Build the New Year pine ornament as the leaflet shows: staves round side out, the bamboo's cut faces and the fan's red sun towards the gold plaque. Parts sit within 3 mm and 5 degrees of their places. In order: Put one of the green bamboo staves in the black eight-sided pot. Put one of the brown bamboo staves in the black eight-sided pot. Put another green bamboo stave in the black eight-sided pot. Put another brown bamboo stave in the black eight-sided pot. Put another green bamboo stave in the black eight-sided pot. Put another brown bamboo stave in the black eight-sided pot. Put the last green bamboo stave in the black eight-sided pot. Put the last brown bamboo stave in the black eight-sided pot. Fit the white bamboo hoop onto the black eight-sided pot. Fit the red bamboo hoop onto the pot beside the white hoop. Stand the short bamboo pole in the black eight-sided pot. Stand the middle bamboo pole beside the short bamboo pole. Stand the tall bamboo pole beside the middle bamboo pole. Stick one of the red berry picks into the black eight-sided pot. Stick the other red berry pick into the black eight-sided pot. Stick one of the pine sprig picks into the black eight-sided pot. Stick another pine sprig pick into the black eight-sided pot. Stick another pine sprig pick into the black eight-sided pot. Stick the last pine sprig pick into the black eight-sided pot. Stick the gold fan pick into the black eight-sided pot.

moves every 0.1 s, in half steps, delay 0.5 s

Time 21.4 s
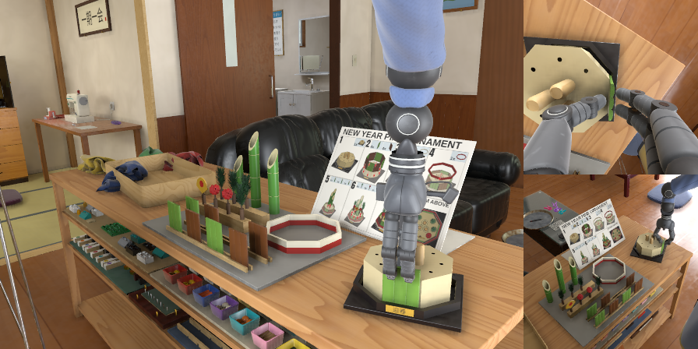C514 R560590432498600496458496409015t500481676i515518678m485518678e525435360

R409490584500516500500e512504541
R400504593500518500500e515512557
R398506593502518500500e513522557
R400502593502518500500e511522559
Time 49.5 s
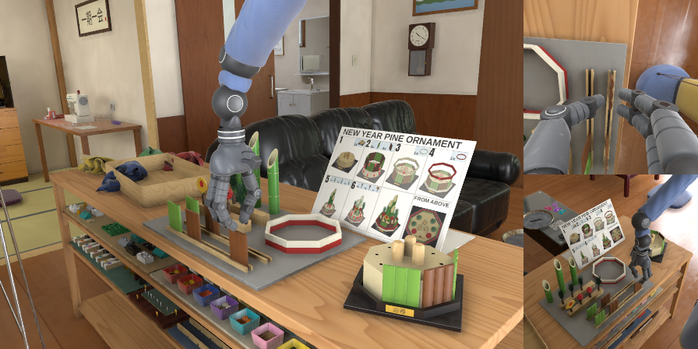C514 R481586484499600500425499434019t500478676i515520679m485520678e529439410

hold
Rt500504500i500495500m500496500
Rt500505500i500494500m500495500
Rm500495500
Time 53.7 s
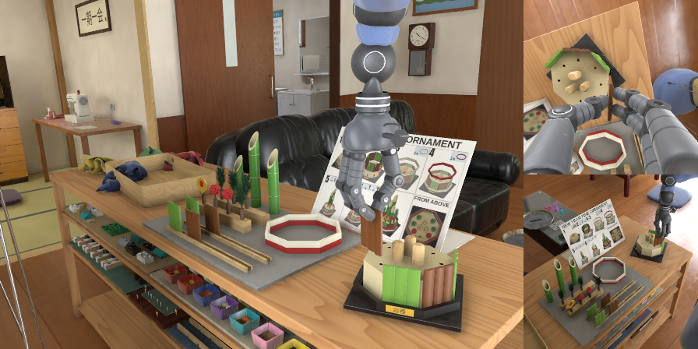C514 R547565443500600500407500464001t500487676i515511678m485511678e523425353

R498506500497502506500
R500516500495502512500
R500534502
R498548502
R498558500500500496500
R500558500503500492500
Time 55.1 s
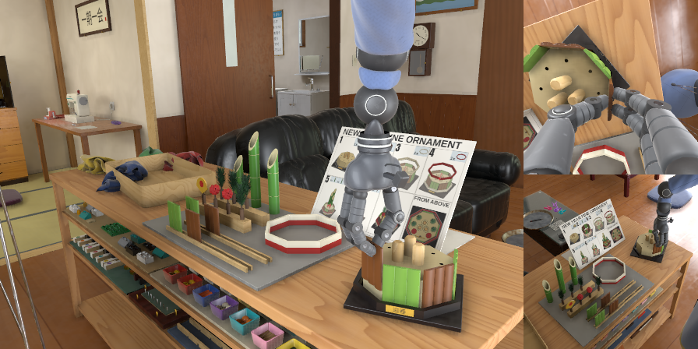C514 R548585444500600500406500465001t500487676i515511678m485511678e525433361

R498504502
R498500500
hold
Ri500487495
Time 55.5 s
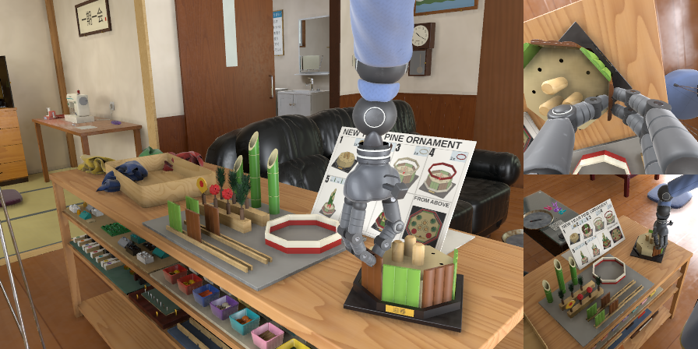C514 R548589443499600499406499465001t500487676i515511678m485511678e525435362

Rt500511496i500490496m500492497
Rt500504499i500497499m500497499
Rt500499500i500501500m500501500
Rt500498500i500502500m500502500
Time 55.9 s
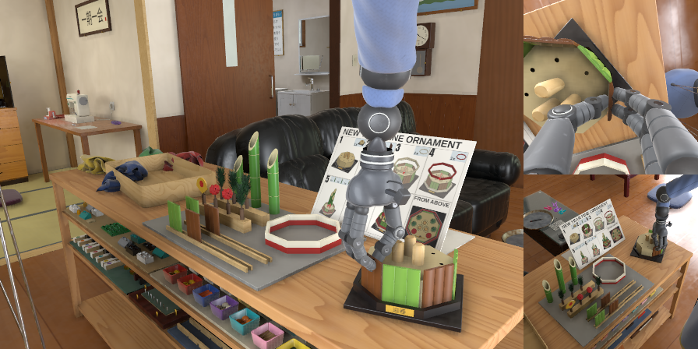C514 R549591444496600499406496465001t500487676i515511678m485511678e526436364

Rt500497500i500503500m500503500
Rt500496500i500504500m500504500
Rt500494500i500506500m500505500
Rt500494500
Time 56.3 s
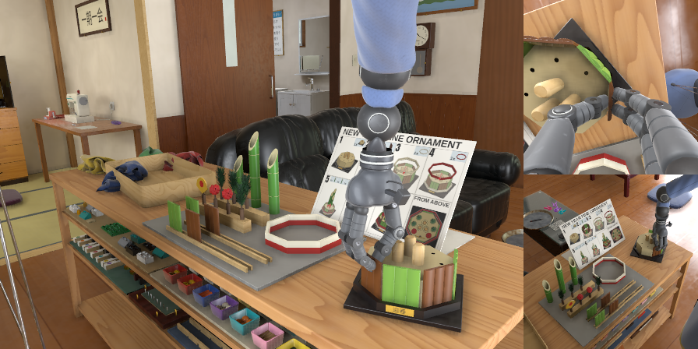C514 R549591444497600499406496465003t500486677i515512678m485512678e526436364

Rt500494500i500503500
hold
hold
hold
Rt500499501
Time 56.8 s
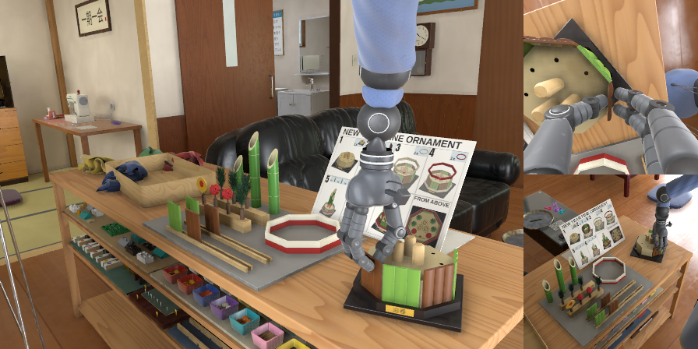C514 R549591443497600499406496465013t500482676i515517678m485517678e526436364

Rt500500501
hold
R498494500
R498476500t500500501
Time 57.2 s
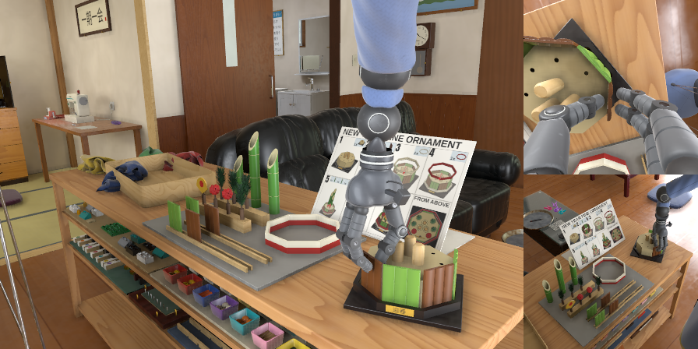C514 R549591443497600499406496465018t500477676i515519678m485518678e526436364

R494452503t500500499i500502500m500502500
R479434518500498500500
R459432538e502472502
R437452564498494500500e509486531
R419478583498492500500t500500501e513500555
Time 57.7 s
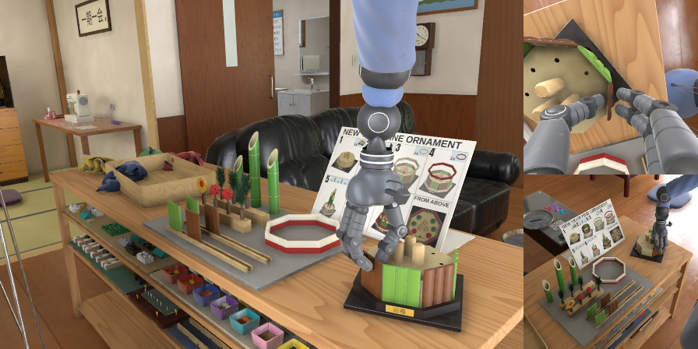C514 R549589443497600499406496465018t500477677i515519678m485518678e526435363

R408496594500490500500e516510573
R408498594500490500500e515508577
R408496592500490500500e511516581
R408492592500492500500e509508582
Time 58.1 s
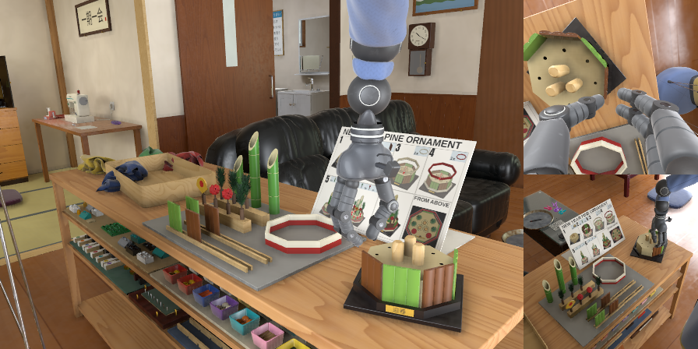C514 R543578449497600499407497464020t500478676i515520678m485520678e525431362

R406496593500492500500e506516590
R406498591500492500500e504514588
R408496592502490500500e500514590
R408496592502490500500e496516593
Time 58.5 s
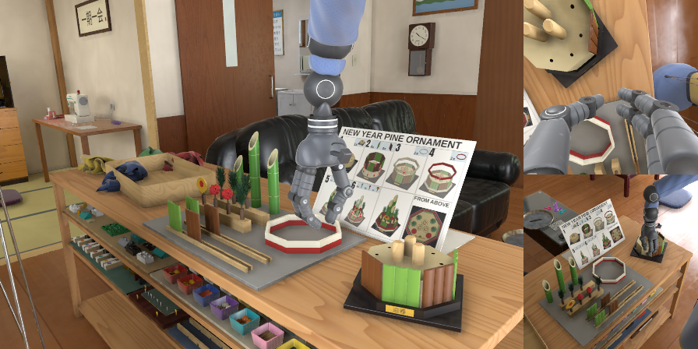C514 R525577468498600499409497458020t500478677i515520678m485520678e529431377

R408494592502492500500e491516599
R410494592500492500500
R410496592500490500500
R408496592502490500500e477516602
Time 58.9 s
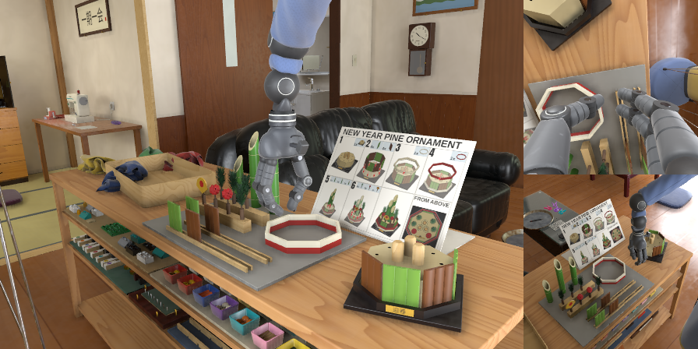C514 R503576489498600499413498451020t500478677i515521678m485520678e530434402

R408496590502492500500e471514605
R408496590502492500500e467514603
R408496592502490498500
R408496592502490498500
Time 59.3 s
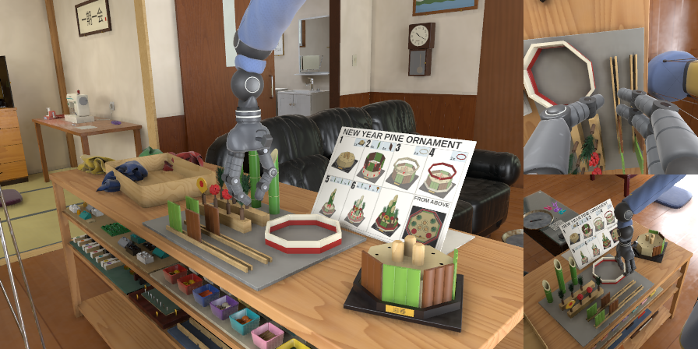C514 R485575509498600499416498446020t500478677i515521678m485520678e527437426

R408494592502492500500
R413498588500492500500e450510595
R424508575500492500500
R439518558502494500500
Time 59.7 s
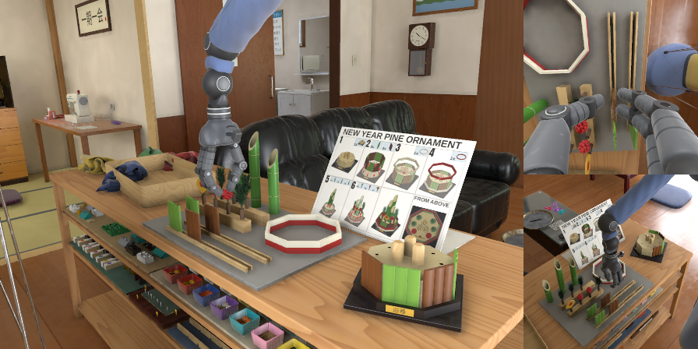C514 R465575528499600499420499440020t500478677i515521678m485520678e519440450

R463526533
R485526515
R496518502
hold
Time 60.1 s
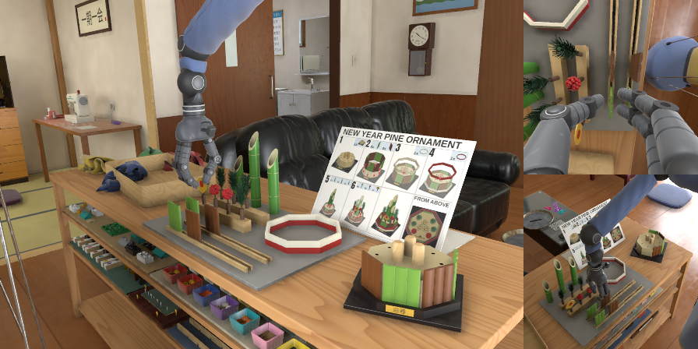C514 R448575546499600499424499436020t500478677i515521678m485520678e508443471

hold
hold
hold
hold
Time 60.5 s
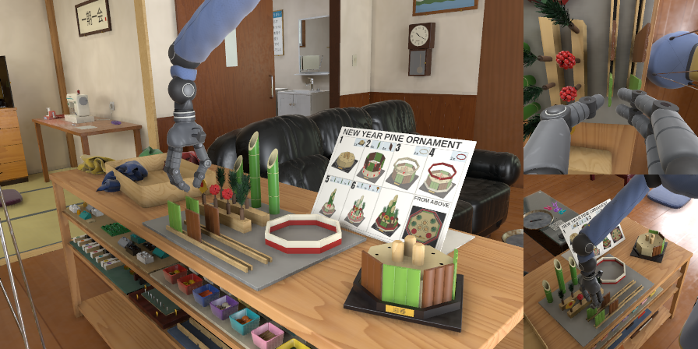C514 R443580551499600500424499435020t500478677i515521678m485520678e504447476

R498500500
hold
hold
R498498500
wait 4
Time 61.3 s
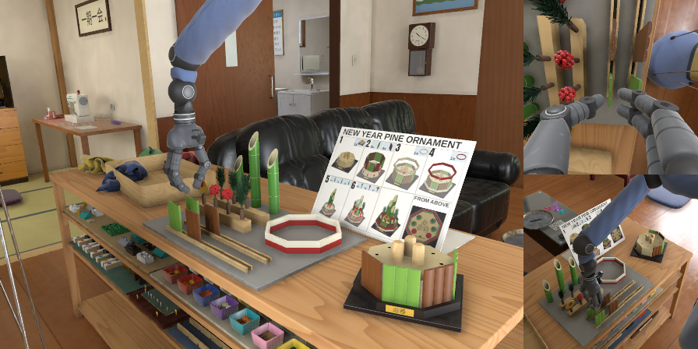C514 R443581551499600500424500435020t500478677i515521678m485520678e504448476

hold
R498514500500500498500
R500530500
R498540500
R498540500500498500500
R498534500
R498524500
hold
R498502500
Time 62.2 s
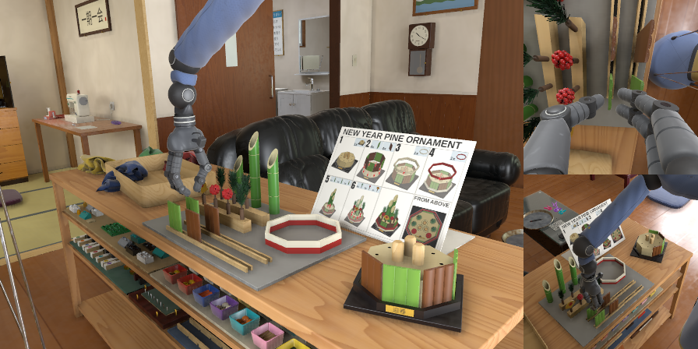C514 R444585551500600500424500435020t500478677i515521678m485520678e503451476

hold
Rt500506500i500494500m500494500
hold
Rt500506500
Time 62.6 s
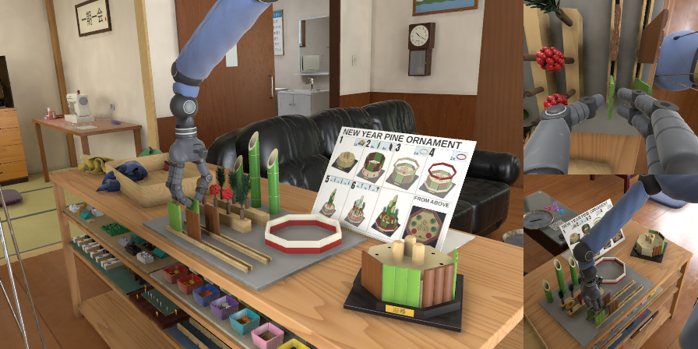C514 R444592551500600500425500434020t500478677i515521678m485520678e502455477

Rt500506500i500494500m500494500
Rt500506500i500494500m500494500
Rt500506500i500494500m500494500
Rt500504499i500497499m500497499
Rt500509495i500494496m500494496
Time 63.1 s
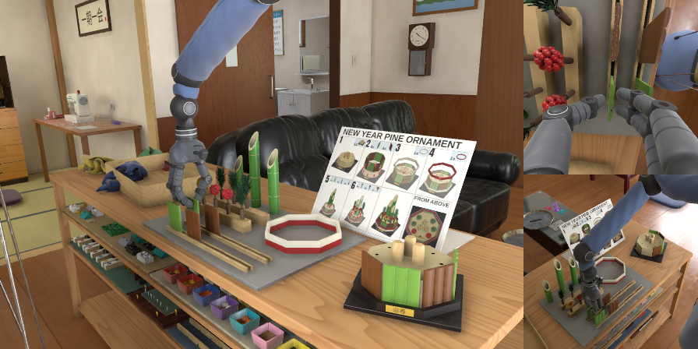C514 R444592551500600500425500434013t500481677i515517678m485517678e502455476

Rt500515492i500489494m500489494
Rt500516492i500488494m500488494
Ri500488495m500488495
hold
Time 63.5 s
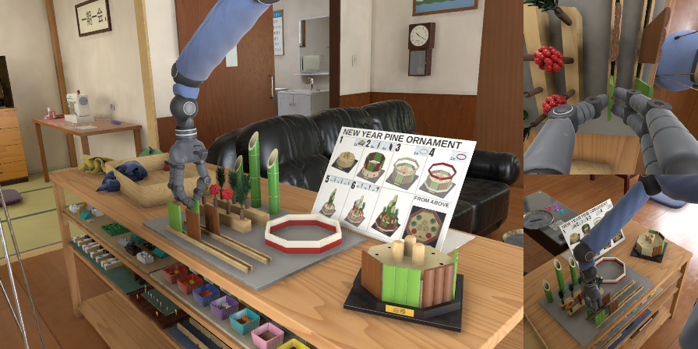C514 R444592551500600500425500434004t500486678i515512679m485512679e502455476

hold
R498476500e508478497
R498450500
R498420502
R498404496
R513392487500506500500
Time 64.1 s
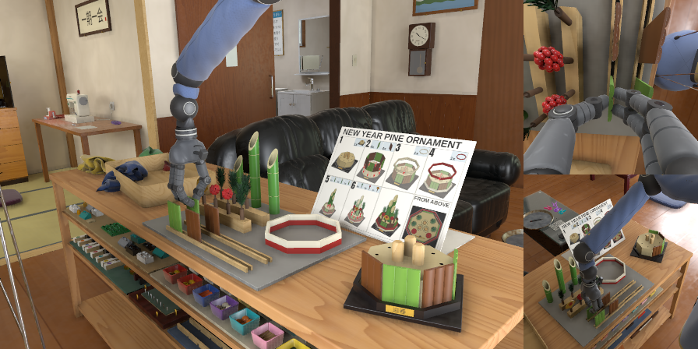C514 R444592551500600500425500434001t500488676i515512678m485512678e502455476

R532402471498512500500
R560436447498520500500e550456425
R580474429498526500500e556474403
R593496416498530500500e558490384
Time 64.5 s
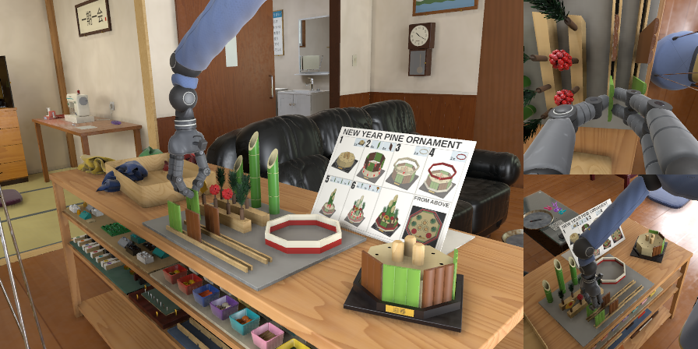C514 R444580551500600500425500434001t500488676i515512678m485512678e505445475

R595500415498530500500e552496383
R593500416498530500500e546498382
R591500418500530500500e540496380
R591502416500530500500e534494381
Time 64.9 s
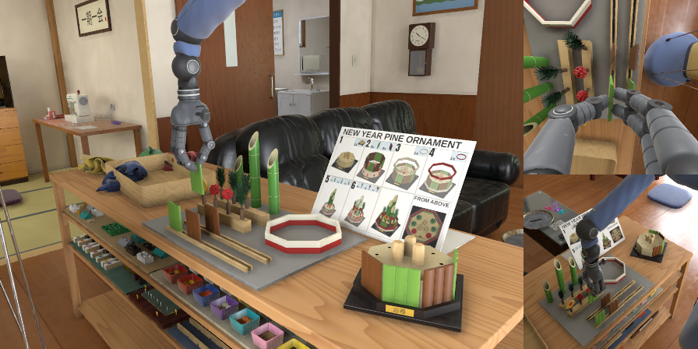C514 R451564545500600501420501440001t500488676i515512678m485512678e511436467

R593502416500530498500e528492383
R593500418498530498500
R591500418498530500500
R593500416500530500500
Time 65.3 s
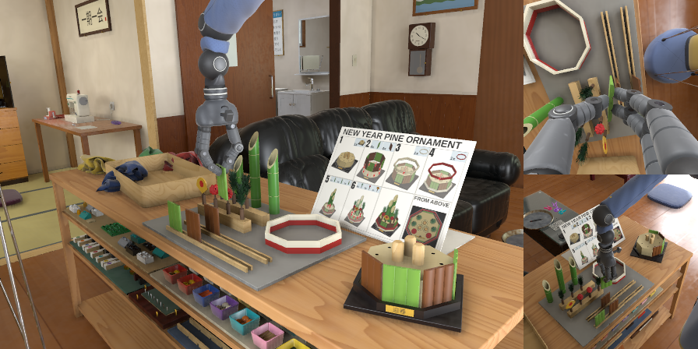C514 R471564527500600500409500459001t500488676i515512678m485512678e522435444

R593502416500530498500e508492387
R593500416500530498500e503490395
R591498418498530498500e499494400
R591500418500530500500e495498400
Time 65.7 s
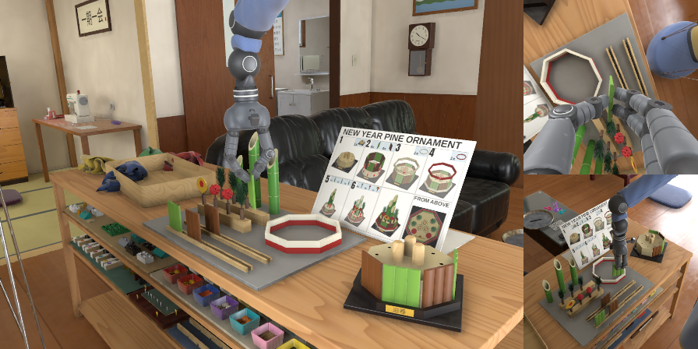C514 R494564508500600500401500483001t500488676i515512678m485512678e529433415

R591500418500530500500e492500404
R591500418500530498500e491496415
R589498420500530498500
R576500431500526498500
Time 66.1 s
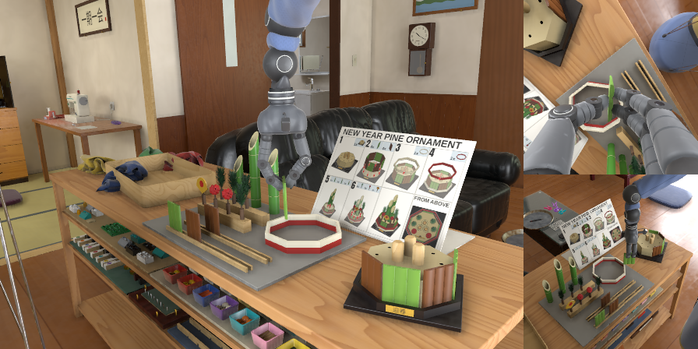C514 R514565490500600500400500505001t500488676i515512678m485512678e530431393

R563498442500520498500
R545498458498514498500
R528498471498510498500
R511498489
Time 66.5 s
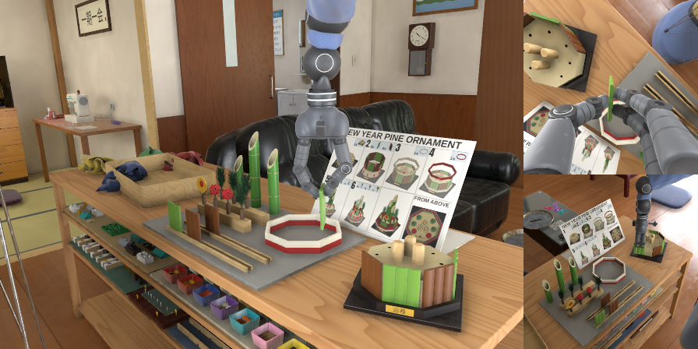C514 R534565473500600500404500527001t500488676i515512678m485512678e528430375

R502498496500502500500
R496496500
hold
hold
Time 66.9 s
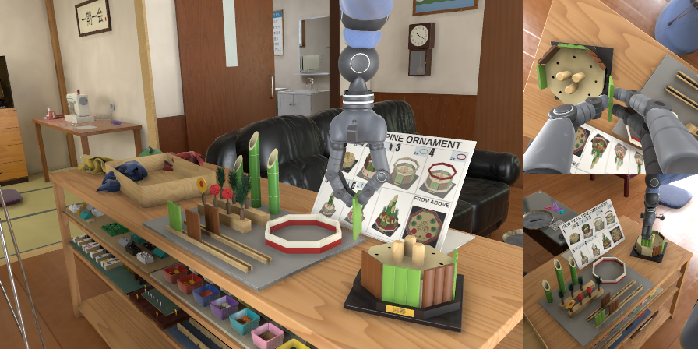C514 R547565462500600500408500540001t500488676i515512678m485512678e527431368

hold
hold
R496496502
hold
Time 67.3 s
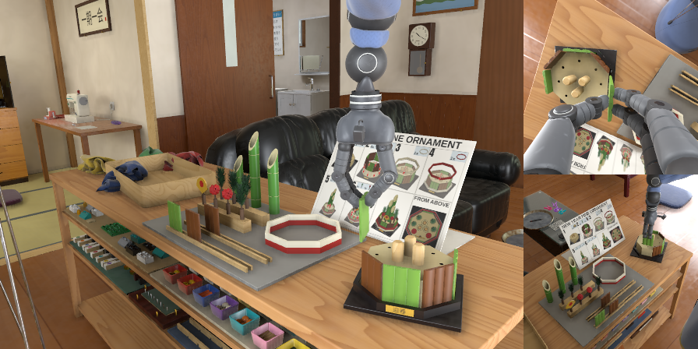C514 R548566460500600500409500541001t500488676i515512678m485512678e527431367

hold
hold
hold
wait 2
R498508496504500504500
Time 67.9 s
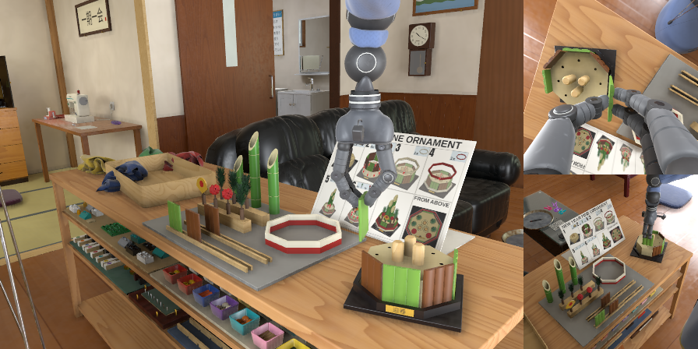C514 R548565461500600500409500541001t500488676i515512678m485512678e527431367

R499522492507500509500e494510482
R501540492e498518496
R502550498e501520510
R498560500499500494500
R500554500497500490500
R498546498497500490500
R500534498497500490500
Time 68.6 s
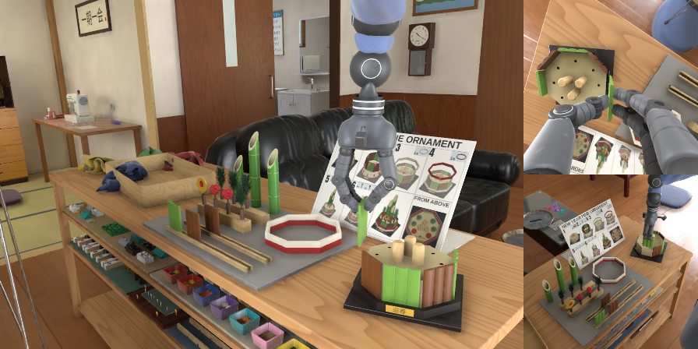C514 R548570460496600503409495541001t500488676i515512678m485512678e527432367

R500524500
R496520500
R498520498500500500500
R498518500502500502500
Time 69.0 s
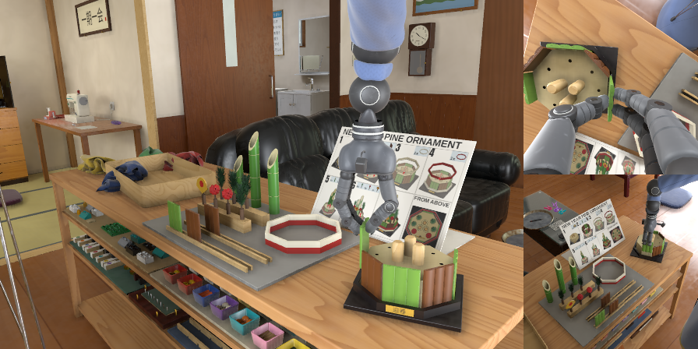C514 R549582460500600501409500541001t500488676i515512678m485512678e527438371

R498516500505500506500
R498512498505500506500
R498506498502500504500
hold
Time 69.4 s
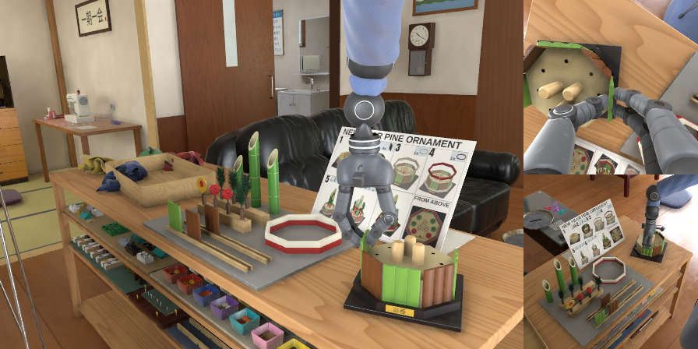C514 R549587460502600500409502541001t500488676i515512678m485512678e527440372

hold
Rt500511495i500491496m500491496
Rt500504499i500497499m500497499
Rt500499500i500501500m500501500
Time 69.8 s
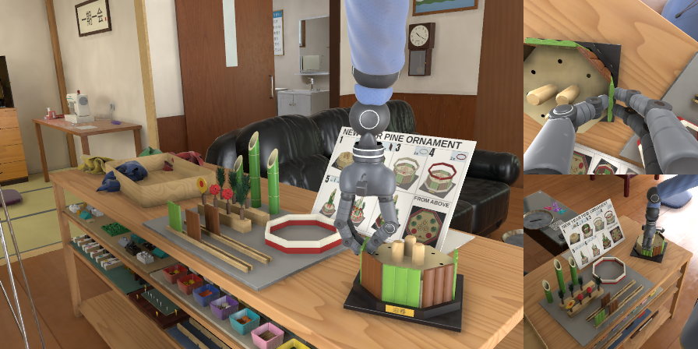C514 R549591459499600502409498541001t500488676i515512678m485512678e527442372

Rt500498500i500502500m500502500
Rt500496500i500503500m500503500
Rt500495500i500504500m500504500
Rt500493500i500505500m500505500
Rt500493501i500503500m500503500
Rt500494501
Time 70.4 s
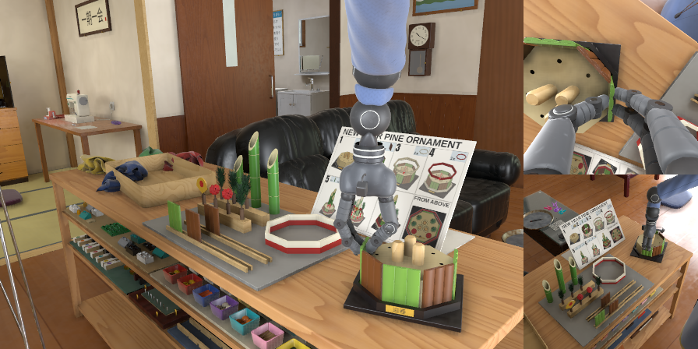C514 R549591460498600502409498541004t500487677i515514678m485513678e527442372

Rt500495501
hold
hold
hold
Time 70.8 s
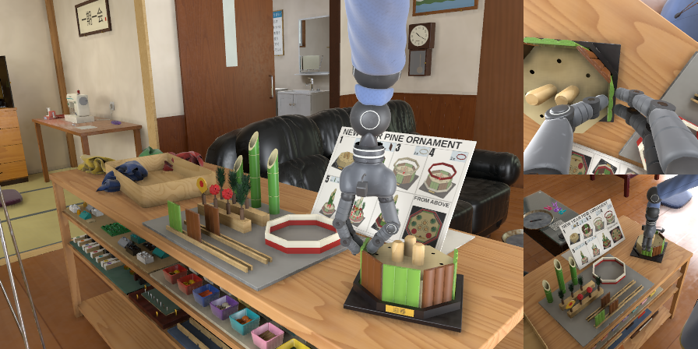C514 R549591460498600502409498541011t500483676i515517678m485517678e527442372

R498476500
R494450503500498500500t500497501i500502500m500502500
R475432518500492500500t500499500e504466496
R451432538498484500500t500501500
R425452561498474500500
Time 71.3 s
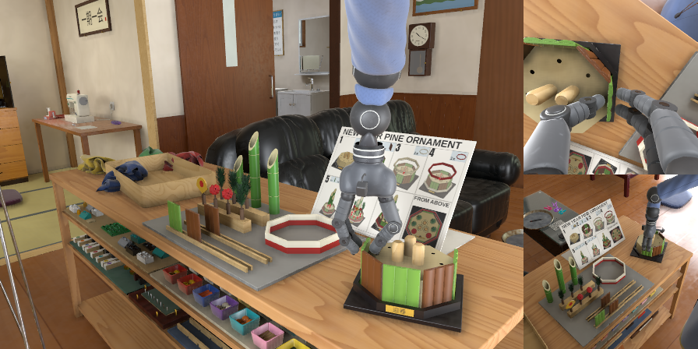C514 R549591460498600502409498541017t500478676i515519678m485518678e527442372

R404478577498466500500
R395494585498462500500e510506573
R395496585500462500500e509504578
R395496585500462500500e505508584
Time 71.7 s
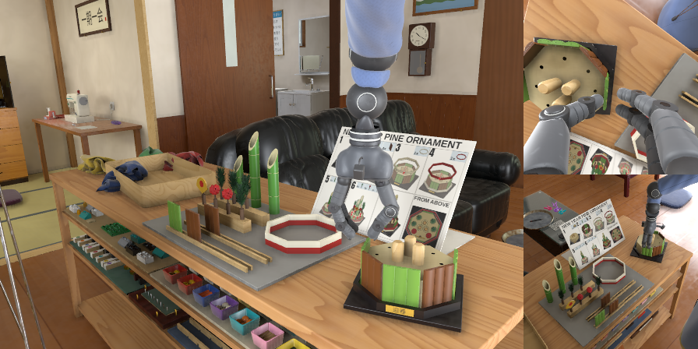C514 R545579463499600502407498536021t500476677i515520678m485520678e527436371

R395494585500462500500e504508586
R395496585500462500500e500512592
R393496584500462500500e496510597
R395494583500462500500e493508599
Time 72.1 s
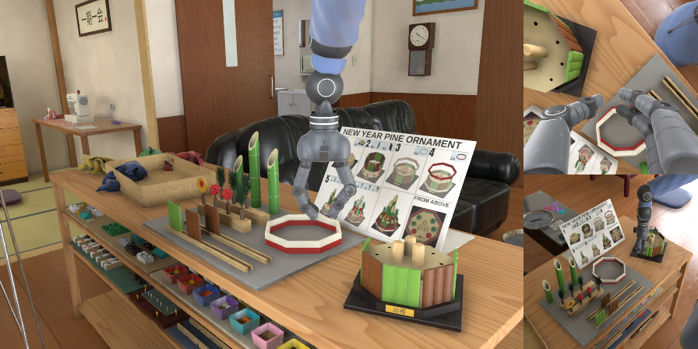C514 R527577478499600501401498514020t500478677i515520678m485520678e529436381

R395494583500462500500e487510604
R395496583500462500500e483510604
R395494583500462498500e477508608
R395494583500462498500e473508607
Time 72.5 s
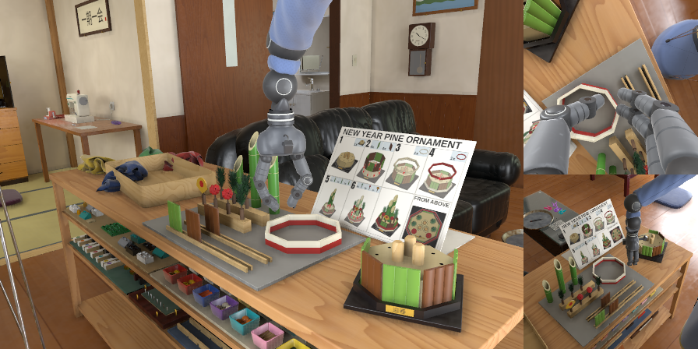C514 R505576495499600501401499486020t500478677i515520678m485520678e530437401

R397496581500464500500e469508603
R410506570500468500500e468514589
R430516554502476500500e472516567
R459526532502486500500e481518538
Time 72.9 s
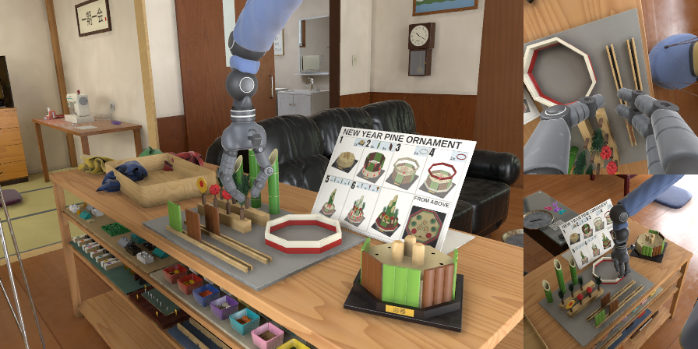C514 R483576512499600500409499459020t500478677i515520678m485520678e527439425

R481528514500494500500e493524509
R492518503e499520494
Re503504492
R498498500502500500500
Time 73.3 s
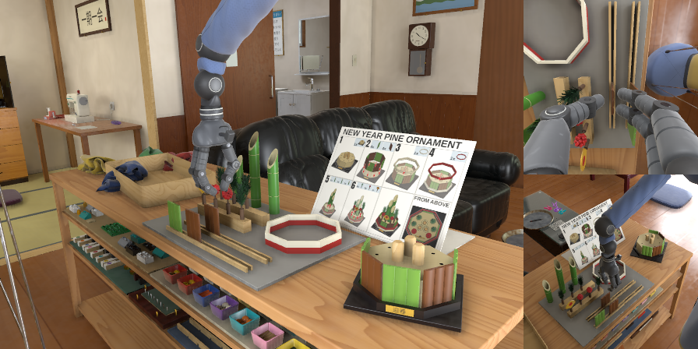C514 R464576528500600500422500438020t500478677i515520678m485520678e519441449

hold
hold
hold
hold
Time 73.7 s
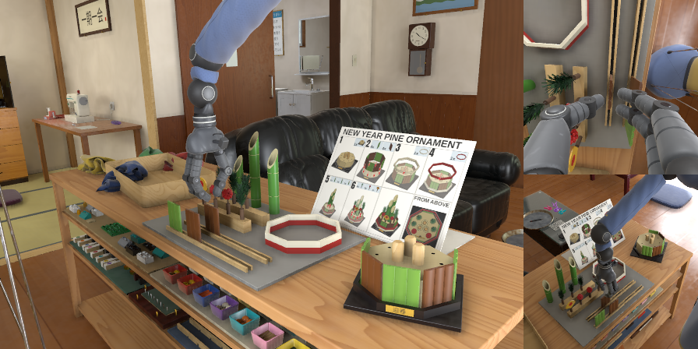C514 R460581531500600500425500434020t500478677i515520678m485520678e516445456

R498500498
hold
hold
R498498500
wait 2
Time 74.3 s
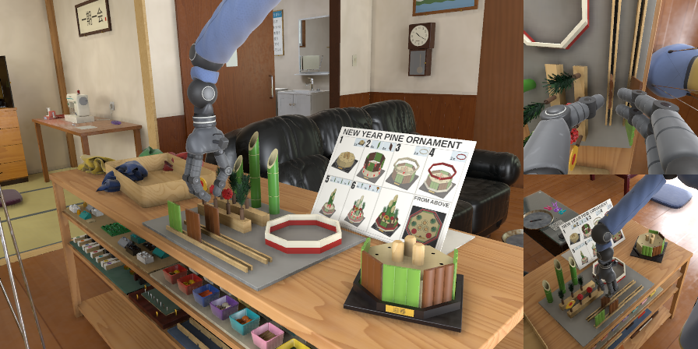C514 R460581531500600500425500434020t500478677i515520678m485520678e516444455

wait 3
R496512502
R496528504
R496538504
R496540502
R494532501
R496522500
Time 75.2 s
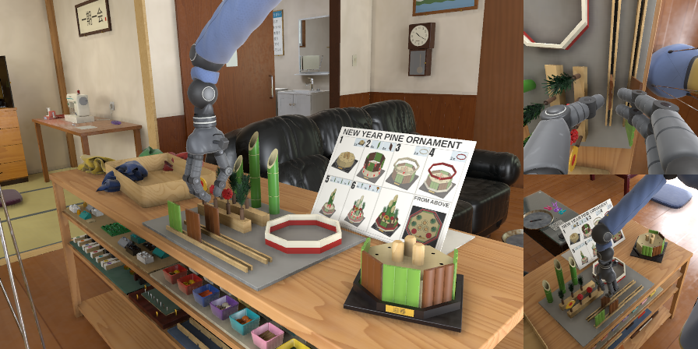C514 R460581531500600500425500434020t500478677i515520678m485520678e516445455

hold
hold
hold
Rt500506500i500495500m500495500
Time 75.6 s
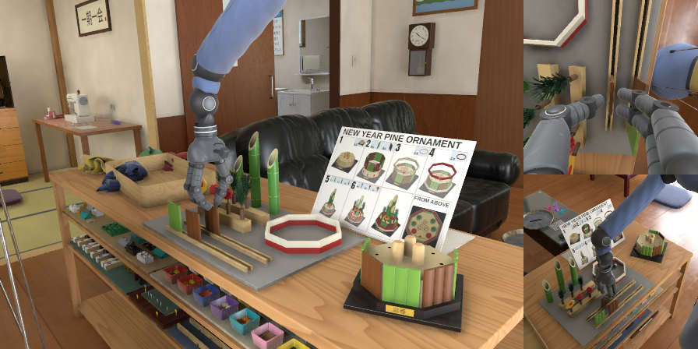C514 R460590532500600500425500434020t500478677i515520678m485520678e514451456

hold
Rt500506500i500495500m500495500
Rt500506500i500494500m500494500
Rt500506500i500495500m500495500
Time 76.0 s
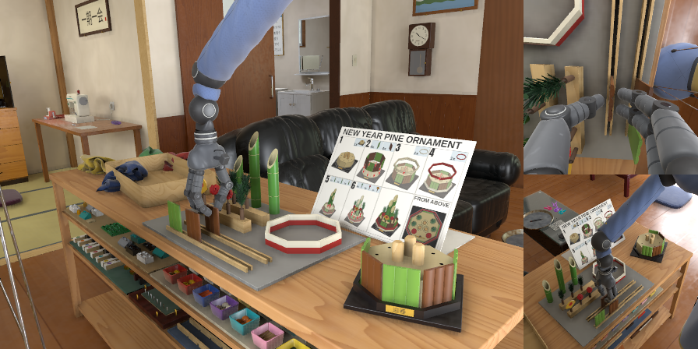C514 R460592532500600500425500434020t500478677i515520678m485520678e514452456

Rt500506500i500494500m500494500
Rt500502499i500499499m500499499
Rt500507496i500495497m500495497
Rt500512493i500491495m500490495
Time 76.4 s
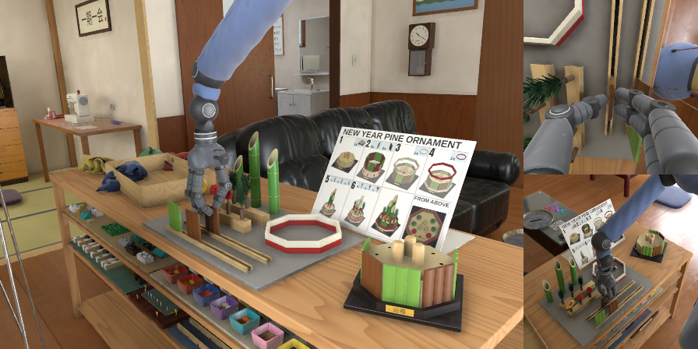C514 R460592532500600500425500434008t500484677i515515678m485515678e514452456

Rt500516493i500487495m500487495
Rt500515493
hold
hold
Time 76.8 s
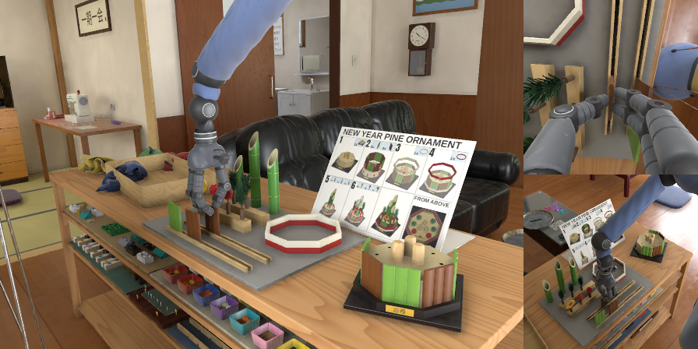C514 R460591532500600500425500434004t500487677i515513678m485513678e514452456

R498476500
R500452500500502500500
R515432491500510500500e522454472
R534428477498520500500
R567442460498536500500
R590464446500550500500
